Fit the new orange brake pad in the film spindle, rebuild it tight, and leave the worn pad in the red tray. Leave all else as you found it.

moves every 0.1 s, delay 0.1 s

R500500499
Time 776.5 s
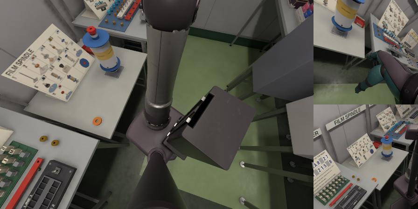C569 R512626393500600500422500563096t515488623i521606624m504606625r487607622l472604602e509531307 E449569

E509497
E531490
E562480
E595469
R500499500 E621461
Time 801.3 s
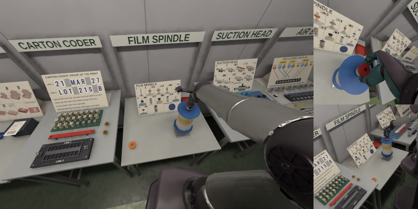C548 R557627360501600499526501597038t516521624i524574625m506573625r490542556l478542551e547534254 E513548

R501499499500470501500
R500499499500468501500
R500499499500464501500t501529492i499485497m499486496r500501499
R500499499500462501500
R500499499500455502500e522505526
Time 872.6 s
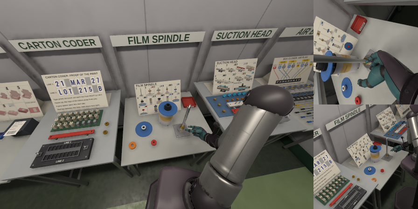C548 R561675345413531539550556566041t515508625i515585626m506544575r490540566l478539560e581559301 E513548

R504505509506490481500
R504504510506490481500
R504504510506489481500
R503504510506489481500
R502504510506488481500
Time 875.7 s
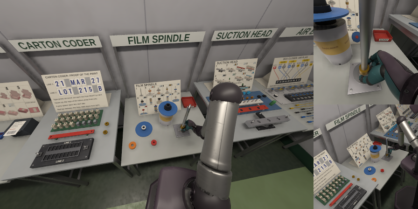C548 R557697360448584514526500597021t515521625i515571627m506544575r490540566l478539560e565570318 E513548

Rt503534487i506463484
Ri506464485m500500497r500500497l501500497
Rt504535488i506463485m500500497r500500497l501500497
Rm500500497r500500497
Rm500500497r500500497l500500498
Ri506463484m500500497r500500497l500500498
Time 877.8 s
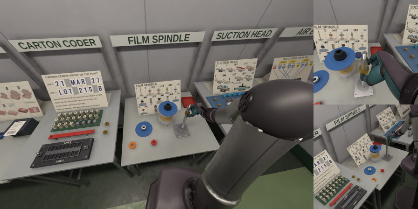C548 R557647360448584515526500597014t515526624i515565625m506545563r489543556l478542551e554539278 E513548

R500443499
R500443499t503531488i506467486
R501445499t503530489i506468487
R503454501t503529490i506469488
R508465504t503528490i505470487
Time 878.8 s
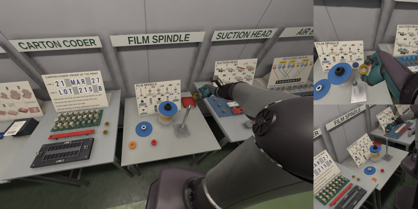C548 R567618369448584514526500597014t512526624i521565626m506545563r489543556l478542551e550535264 E513548

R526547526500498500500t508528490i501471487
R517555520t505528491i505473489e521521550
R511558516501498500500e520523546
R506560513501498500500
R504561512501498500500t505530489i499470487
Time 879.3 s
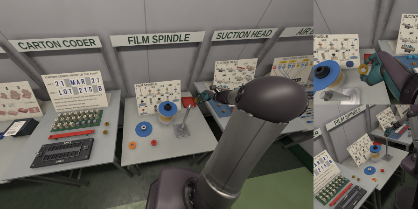C548 R577640380447584512523500597014t514525624i522565626m506545563r489543556l478542551e560543287 E513548

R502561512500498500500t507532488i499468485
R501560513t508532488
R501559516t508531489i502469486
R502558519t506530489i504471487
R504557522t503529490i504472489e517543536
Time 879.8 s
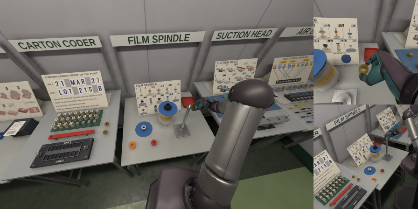C548 R577668386446584510520501598015t519525624i516565625m506545563r489543556l478542551e570557304 E513548

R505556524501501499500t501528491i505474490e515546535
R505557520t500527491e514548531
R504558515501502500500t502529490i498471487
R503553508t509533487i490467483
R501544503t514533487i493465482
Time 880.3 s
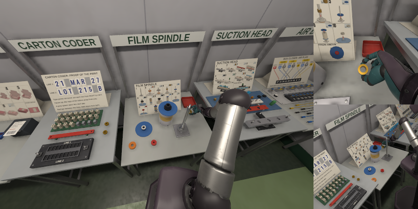C548 R579695395447584511521500598013t511527624i523565626m506545563r489543556l478542551e578578319 E513548

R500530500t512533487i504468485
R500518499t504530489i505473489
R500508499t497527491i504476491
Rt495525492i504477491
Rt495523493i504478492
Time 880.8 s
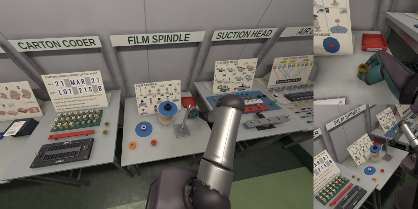C548 R580706396447584512522500598014t524525624i515564625m506545563r489543556l478542551e582588323 E513548

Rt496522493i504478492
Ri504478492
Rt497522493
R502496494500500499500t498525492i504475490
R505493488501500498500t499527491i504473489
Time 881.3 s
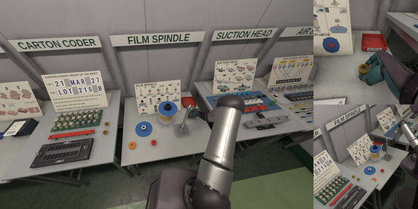C548 R580706396447584512522500598015t519525624i515565626m506545563r489543556l478542551e582588323 E513548

R509492478502500497500t500528491i505472489
R512493469503500497500
R514495463503500496500
R515497461503500496500e509489489
R514500464503500496500t504529490i501470487e508493492
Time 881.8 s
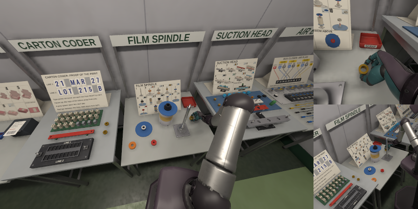C548 R584703384451586515522495597014t515525624i519565626m506545563r489543556l478542551e584583319 E513548

R512503468503500497500t506529489
R509506477502500498500
R505509486
R502510494t505529490
R501508498
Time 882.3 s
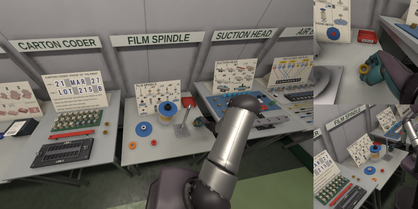C548 R589706374455587518522491597014t516525624i518565626m506545563r489543556l478542551e588582316 E513548

R500505499
Rt504528491i503471488
hold
R498503499500500499500t502527491i504472489
Rt500526491i505473489
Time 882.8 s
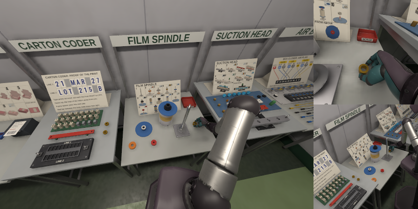C548 R589708374454587518522492597014t520525624i515565626m506545563r489543556l478542551e589584317 E513548

Rt498526492
Rt499521494i504478492
Rt499508499i501491498
R499501499t500499500i499501500
Rt500497500i499503500
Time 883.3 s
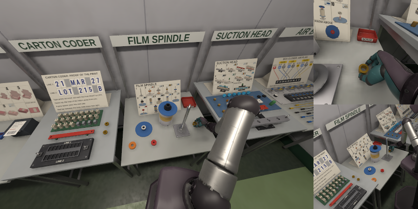C548 R589707374455588518522491597015t520525624i515566626m506545563r489543556l478542551e588584317 E513548

R499499498t500495500i500504500
R503493497t498484500i501515499m500501503r500499502l500499501
R507484496t495477500i501520499m500500506r500498506l501498505
R512475494t495486500i500514499r500498504l501497505
R514470493t497496500i500505500m500500506r500498507l501498505
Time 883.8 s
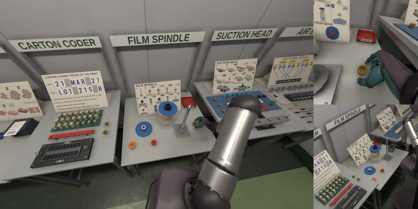C548 R591703372455588518522491597045t517505624i515586625m506545568r490541560l478540555e588580314 E513548

R507471489500499501500t499503500i500499500m500499505l500500503
R495474485500498502500m500499505r500499505l500500503
R478475479499498504500
R465474474499499505500
R453475474497502505500t499500500l501500501
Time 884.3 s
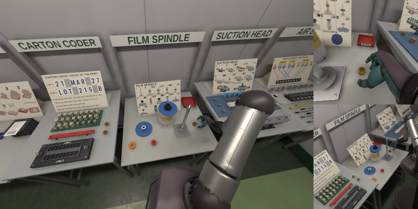C548 R589692366452586517520492598041t516508624i515585625m506544574r490540566l478539559e587571309 E513548

R447477477496504505500
R448484483496504504500
R454492487496503503500
R465505493497502502500
R474516498
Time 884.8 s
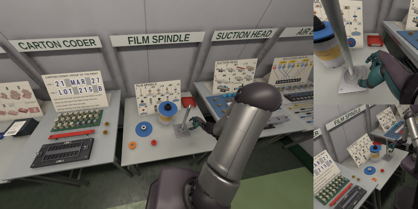C548 R567685358448584515526499597041t515508624i515585625m506544574r490540566l479539559e577559304 E513548

R479526502
R481529504
R484525504
R488518502
R493510501
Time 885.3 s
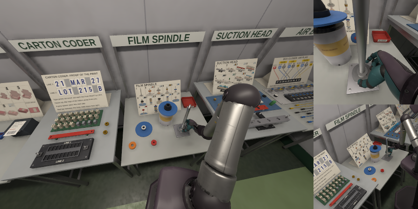C548 R558695359447584514526500597041t515508624i515585625m506544574r490540566l479539559e574567313 E513548

hold
hold
hold
Rt500504500i500495500
Rt500512500i500487500
hold
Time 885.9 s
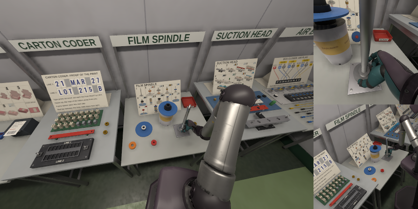C548 R557697360448584514526500596038t515510624i515583625m506544574r490540566l479539559e573569315 E513548

Rt500510500i500488500
Rt500509500i500488500
Rt500509500i500497500
Rt501508498i502490497m500500499r500500499l500500499
Rt502521494i504477492m500500497r500500497l500500498
